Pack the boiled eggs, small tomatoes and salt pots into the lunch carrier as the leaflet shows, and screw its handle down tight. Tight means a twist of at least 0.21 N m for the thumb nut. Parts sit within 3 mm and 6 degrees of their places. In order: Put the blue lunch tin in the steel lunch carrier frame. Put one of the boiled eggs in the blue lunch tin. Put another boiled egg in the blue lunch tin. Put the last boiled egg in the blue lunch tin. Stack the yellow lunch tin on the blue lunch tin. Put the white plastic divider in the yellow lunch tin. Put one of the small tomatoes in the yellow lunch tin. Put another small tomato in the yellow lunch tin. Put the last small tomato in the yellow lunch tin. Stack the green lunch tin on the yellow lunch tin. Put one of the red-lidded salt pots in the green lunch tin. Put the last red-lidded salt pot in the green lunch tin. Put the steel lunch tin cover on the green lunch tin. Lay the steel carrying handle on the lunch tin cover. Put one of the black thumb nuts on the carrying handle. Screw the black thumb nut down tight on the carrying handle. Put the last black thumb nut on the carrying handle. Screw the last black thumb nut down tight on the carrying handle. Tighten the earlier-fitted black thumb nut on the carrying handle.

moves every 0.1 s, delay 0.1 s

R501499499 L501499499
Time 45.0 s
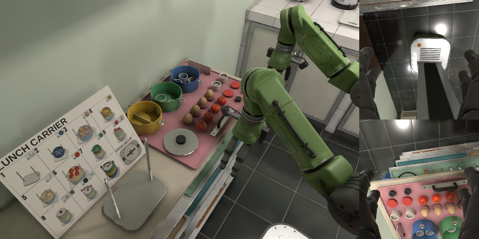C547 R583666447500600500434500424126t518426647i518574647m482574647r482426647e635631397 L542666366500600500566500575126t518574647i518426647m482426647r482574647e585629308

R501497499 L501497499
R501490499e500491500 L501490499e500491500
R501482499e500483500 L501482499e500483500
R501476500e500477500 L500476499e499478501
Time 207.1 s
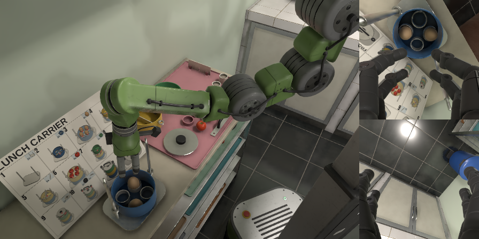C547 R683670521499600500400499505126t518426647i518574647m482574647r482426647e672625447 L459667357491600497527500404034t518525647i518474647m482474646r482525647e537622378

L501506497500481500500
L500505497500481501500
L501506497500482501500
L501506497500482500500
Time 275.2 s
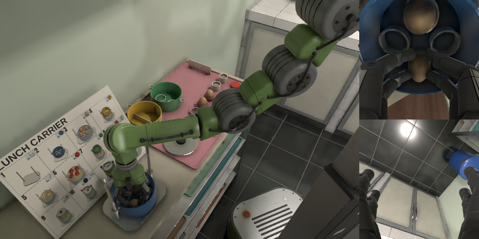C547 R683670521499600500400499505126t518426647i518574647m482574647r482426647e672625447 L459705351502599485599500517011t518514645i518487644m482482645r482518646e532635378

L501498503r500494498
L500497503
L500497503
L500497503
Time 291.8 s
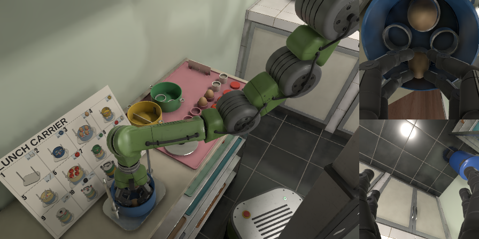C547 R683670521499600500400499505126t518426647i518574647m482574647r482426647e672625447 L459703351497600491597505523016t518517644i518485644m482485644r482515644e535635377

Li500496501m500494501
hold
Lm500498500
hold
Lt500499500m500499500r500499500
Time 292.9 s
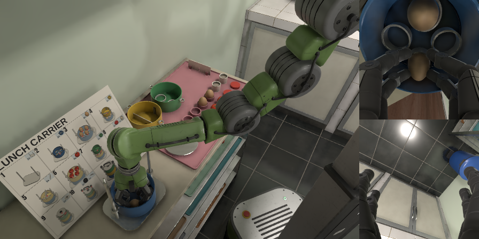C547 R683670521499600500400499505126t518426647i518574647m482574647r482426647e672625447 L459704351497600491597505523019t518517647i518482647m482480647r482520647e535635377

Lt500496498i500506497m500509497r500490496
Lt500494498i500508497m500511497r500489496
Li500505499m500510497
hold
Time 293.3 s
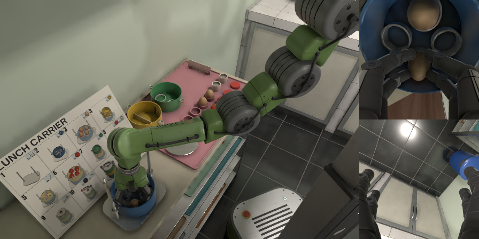C547 R683670521499600500400499505126t518426647i518574647m482574647r482426647e672625447 L459704350497600491597505523008t518512645i518488644m482481646r482518647e535635377

Li500501500
Lt500505502i500494503m500503500r500498500
Lm500504500r500497500
Lm500505500
Lr500495499
L501500501497500499500m500506499
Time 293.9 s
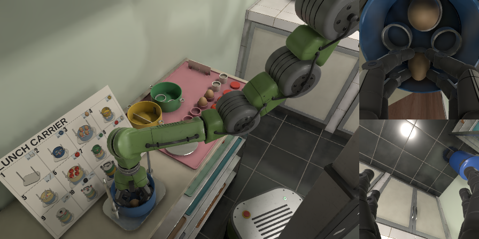C547 R683670521499600500400499505126t518426647i518574647m482574647r482426647e672625447 L459704350497600491597505523015t518516646i518485647m482481647r482519647e535635377

L500500502494500498500m500507499r500494499
L500501503493500498500m500507498
L500501503493500498500m500507498r500493498
L501501502493500498500m500507498r500492498
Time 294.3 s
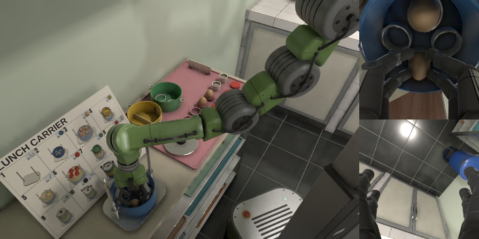C547 R683670521499600500400499505126t518426647i518574647m482574647r482426647e672625447 L459704351499599485597504522016t518516647i518484647m482482648r482519648e534635379

L500501502493500498500m500508498r500492497
L500501502493500498500m500508497r500491497
L500501503493500498500r500491497
L501502503493500498500m500509497r500490497
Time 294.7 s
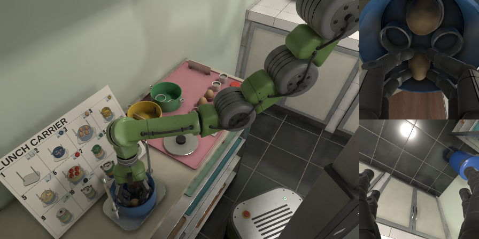C547 R683670521499600500400499505126t518426647i518574647m482574647r482426647e672625447 L459705352502597474597504522016t518516647i518484647m482482648r482519648e533635381

L501502503493500498500
L500501503493500497500m500510497r500490496
L500501503494500498500r500489496
Lm500510496
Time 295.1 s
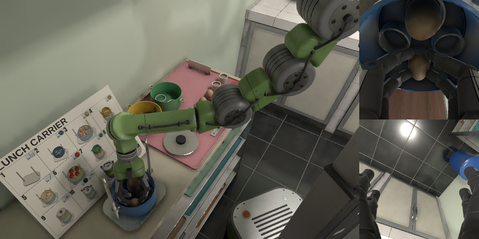C547 R683670521499600500400499505126t518426647i518574647m482574647r482426647e672625447 L459705352506593464598502522016t518516647i518484647m482482647r482518647e531634384

L501500500499500500500m500511496r500489496
hold
Lm500512496r500488496
Lt500503500i500497500m500509496r500491496
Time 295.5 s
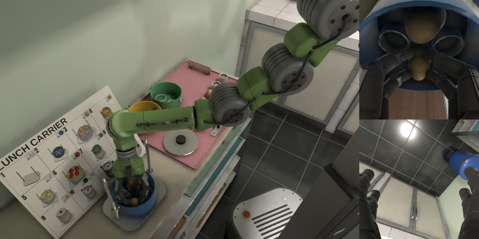C547 R683670521499600500400499505126t518426647i518574647m482574647r482426647e672625447 L459705353506592461598502522016t518516647i518484647m482482647r482518647e530634384

Lt500509500i500491500m500503497r500497496
Lt500509500i500490500m500500497r500500497
Lt500508500m500499497r500502497
Lm500498498r500503499
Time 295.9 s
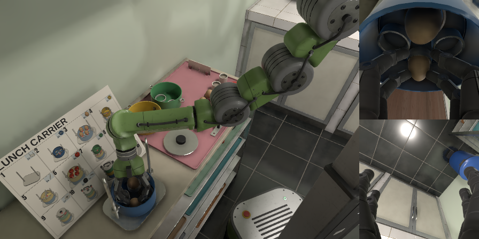C547 R683670521499600500400499505126t518426647i518574647m482574647r482426647e672625447 L459705353506592462598502522032t518524647i518476647m482481645r482519645e530634384

Lt500501500m500497500r500504500
Lm500495502r500505502
Lm500495502r500505502
Lm500496502r500504502
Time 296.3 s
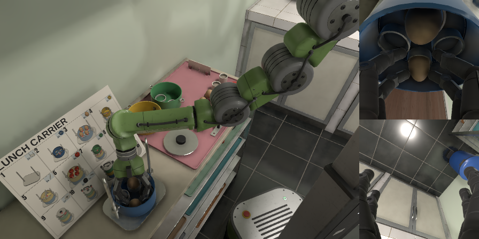C547 R683670521499600500400499505126t518426647i518574647m482574647r482426647e672625447 L459705353506592462598502522036t518526646i518474647m482477645r482523645e530634384

Lr500502501
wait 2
L501498500
L501495500501500500500
L501490499504500500500
L501484498508500501500
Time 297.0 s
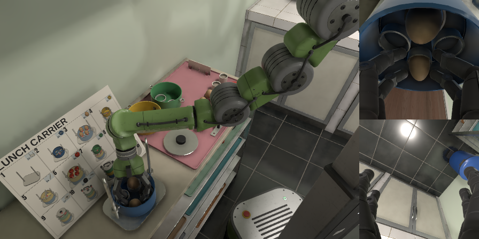C547 R683670521499600500400499505126t518426647i518574647m482574647r482426647e672625447 L458705353506592462598502522036t518526646i518474647m482474647r482526646e530634384

L501478498513501502500
L501473499517501503500
L501470501519501503500
L501468503518501502500
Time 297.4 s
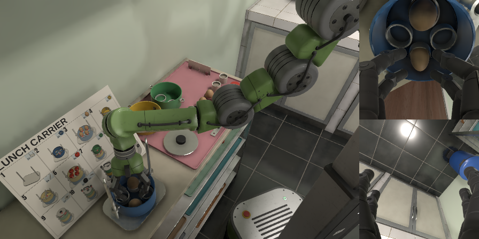C547 R683670521499600500400499505126t518426647i518574647m482574647r482426647e672625447 L458697353503597478598501521036t518526646i518474647m482474647r482526646e532633381

L501465502512501501500
L500463500
L502460499
L503460499m500499500
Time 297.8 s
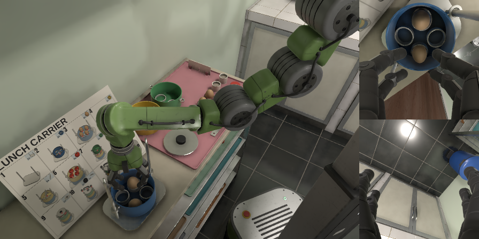C547 R683670521499600500400499505126t518426647i518574647m482574647r482426647e672625447 L458683354500600495598501520036t518526646i518474647m482474647r482526646e532630377

L503473499500506499500e498485499
L502488498501513499500
L501497498501518499500
L501499498501518500500
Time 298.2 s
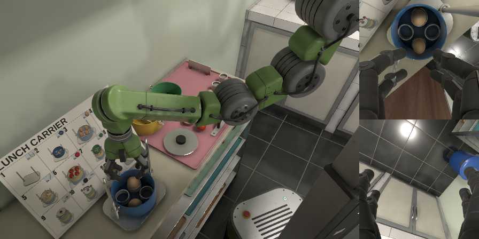C547 R683670521499600500400499505126t518426647i518574647m482574647r482426647e672625447 L459672354500600495599500511036t518526646i518474647m482473647r482526646e532625377

L501500499500512500500
L501500499500504500500
L501499500
hold
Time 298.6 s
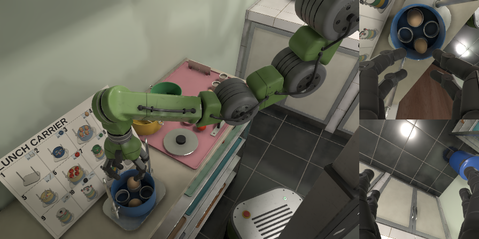C547 R683670521499600500400499505126t518426647i518574647m482574647r482426647e672625447 L459672354500600496600500494036t518526646i518474647m482473647r482526646e532624377

L501499500500501500500
L501499499500508500500
L501499499501515500500
L501500499501519500500
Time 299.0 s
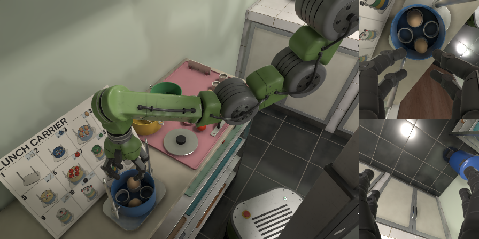C547 R683670521499600500400499505126t518426647i518574647m482574647r482426647e672625447 L459672354500600496599500490036t518526646i518474647m482473647r482526646e532624377

L501500499501519500500
L502500498501519499500
L502499498501519499500
L501499499500519500500
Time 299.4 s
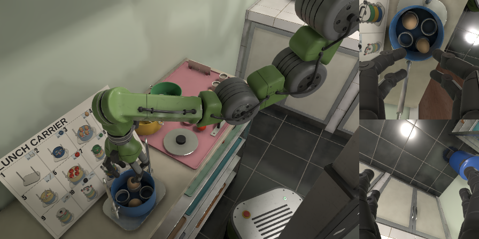C547 R683670521499600500400499505126t518426647i518574647m482574647r482426647e672625447 L459672354499600497593500463036t518526646i518474647m482473647r482526646e532623376

L501500499500519500500
L502500500501519499500
L502500499501519499500
L501501499500519499500
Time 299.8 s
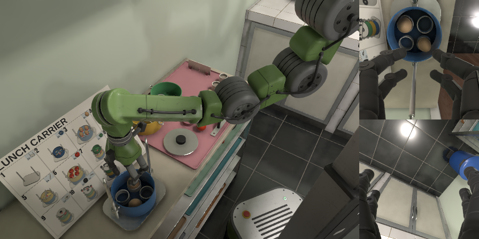C547 R683670521499600500400499505126t518426647i518574647m482574647r482426647e672625447 L459672354500600498579499439036t518526646i518474647m482473647r482526646e532622376

L501501499500519500500
L501500499501519500500
L501500499501520499500
L501500499500520499500
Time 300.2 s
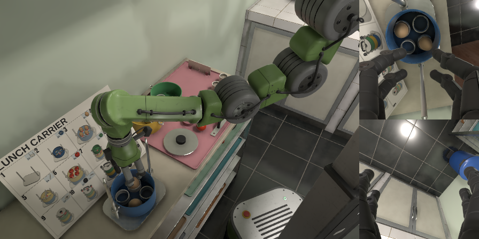C547 R683670521499600500400499505126t518426647i518574647m482574647r482426647e672625447 L459673354500600499560499420036t518526646i518474647m482473647r482526646e532622376

L501501499500519499500
L501501499500519499500
L501501498500519499500
L501501498500519500500
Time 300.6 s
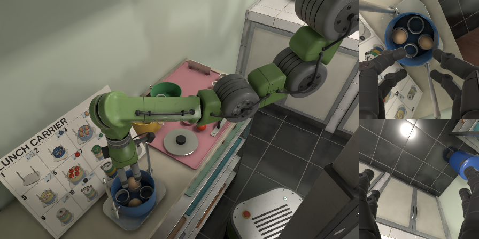C547 R683670521499600500400499505126t518426647i518574647m482574647r482426647e672625447 L459673354501600499535499406036t518526646i518474647m482473647r482526646e531620376

L501501498500519500500e500494500
L501501499500519499500
L501501499500519499500
L501501499499519500500
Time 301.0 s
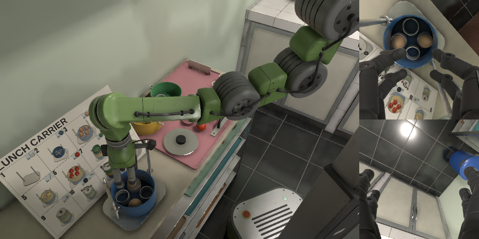C547 R683670521499600500400499505126t518426647i518574647m482574647r482426647e672625447 L459674353502600499508498400036t518526646i518474647m482473647r482526646e531618376

L502501499499519500500
L502501500500519499500
L502501499500519499500
L501501499499519499500
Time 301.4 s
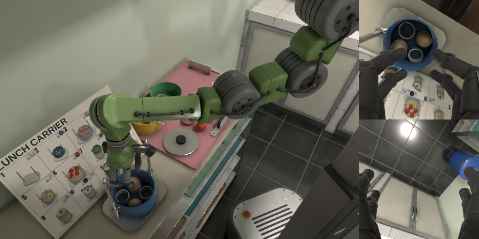C547 R683670521499600500400499505126t518426647i518574647m482574647r482426647e672625447 L459675353503600497480498402036t518526646i518474647m482473647r482526646e531617376

L502501499499519500500
L502501499499519500500
L502501499500519499500
L501501499500519499500
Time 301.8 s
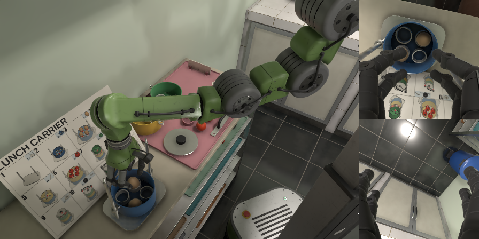C547 R683670521499600500400499505126t518426647i518574647m482574647r482426647e672625447 L459676353503600495454497411036t518526646i518474647m482473647r482526646e532617376

L500501499499519500500
L501501499499519500500
L501501499499519500500
L501501499499519500500
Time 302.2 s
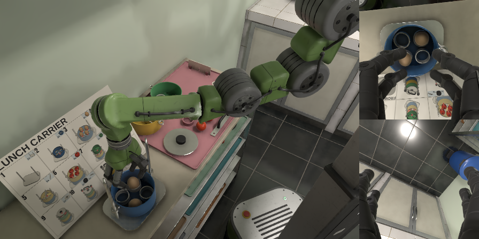C547 R683670521499600500400499505126t518426647i518574647m482574647r482426647e672625447 L459677352502600494431497427036t518526646i518474647m482473647r482526646e532617377

L501501500499519500500
L501501500499519500500
L502501500499519500500
L502501499499519500500
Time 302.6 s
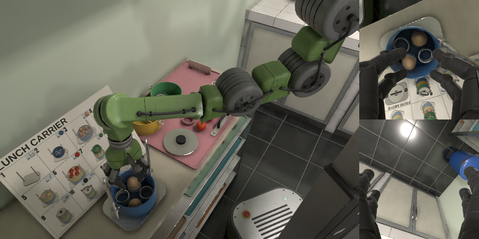C547 R683670521499600500400499505126t518426647i518574647m482574647r482426647e672625447 L459677352501600492414496449036t518526646i518474647m482473647r482526646e533617377

L502502499499519500500
L502511499500515500500
L502522499500510500500
L501533498
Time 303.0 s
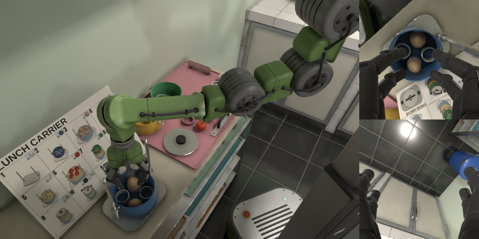C547 R683670521499600500400499505126t518426647i518574647m482574647r482426647e672625447 L459680352499600491404496473036t518526646i518474647m482473647r482526646e535617378

L500538499
L501534499
L501524499
L501512499
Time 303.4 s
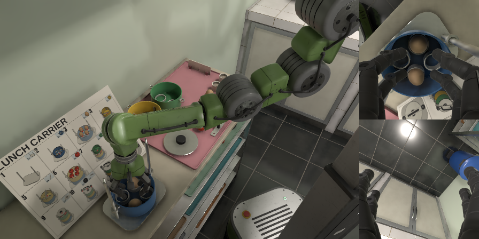C547 R683670521499600500400499505126t518426647i518574647m482574647r482426647e672625447 L460694352499600491403497477036t518526646i518474647m482473647r482526646e534622377

hold
hold
hold
L502504500501500499500
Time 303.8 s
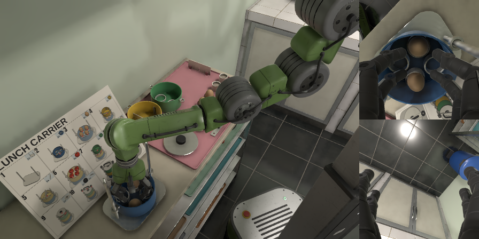C547 R683670521499600500400499505126t518426647i518574647m482574647r482426647e672625447 L459697352499600491403496476036t518526646i518474647m482473647r482526646e534624377

L502509500
L501512499501500499500
L501512499
L501512499
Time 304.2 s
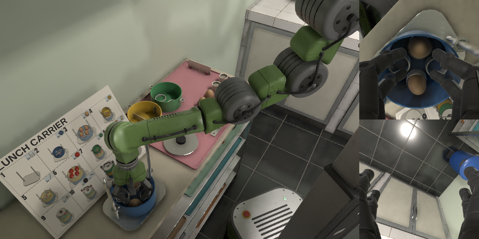C547 R683670521499600500400499505126t518426647i518574647m482574647r482426647e672625447 L460701352500600492403498476036t518526646i518474647m482473647r482526646e533624377

L502510500
L501507500
L501505500
hold
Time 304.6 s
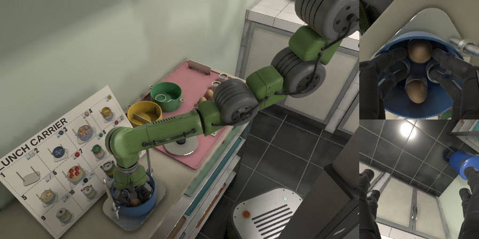C547 R683670521499600500400499505126t518426647i518574647m482574647r482426647e672625447 L460705352500600492403498476036t518526646i518474647m482473647r482526646e532625377

hold
hold
L502500499t500498500i500503500m500503500r500498500
Lt500495499i500508498m500508498r500493498
Lt500490497i500515495m500514496r500486496
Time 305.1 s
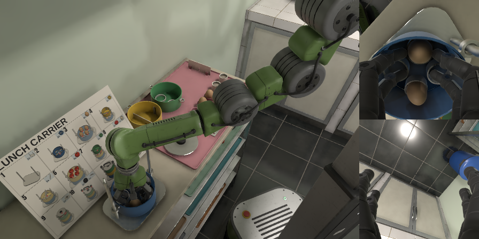C547 R683670521499600500400499505126t518426647i518574647m482574647r482426647e672625447 L460706352500600492403498476034t518525646i518475647m482474647r482525646e532625377

L501500499t500486496i500519493m500519494r500481494
Lt500491498i500511497m500508498r500491498
L501499499t500490497i500513496m500505499r500495499
Lt500490497
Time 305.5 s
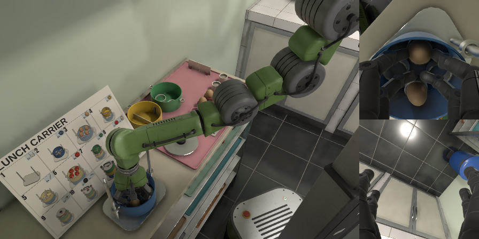C547 R683670521499600500400499505126t518426647i518574647m482574647r482426647e672625447 L460706352500600492403498476028t518523646i518479646m482490642r482509642e532625377

Lt500488497i500515496m500503500r500497500
Li500516496
Li500516495m500502499
Lt500487496i500518494m500503499r500498499
Lt500486495i500520493m500504498r500496498
Lt500485495m500505498r500495498
L501500499499500500500m500504498
L500500500498500499500
